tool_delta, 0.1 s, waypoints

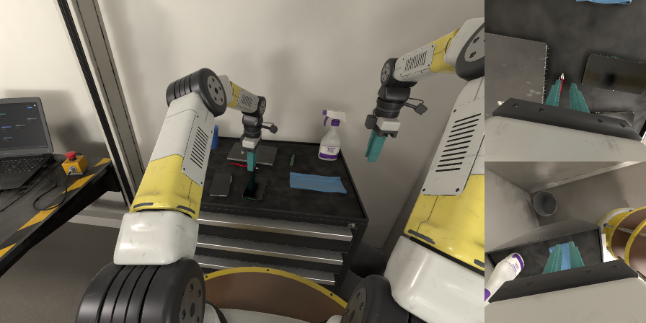R 422 407 653, 0 100 0, -15 0 -99, 18. L 39 552 808, 0 100 1, -32 1 -95, 22. Camera 572, 0 55 84, 100 0 0

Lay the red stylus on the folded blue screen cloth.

R500500500500500500500 L491498480500500499501
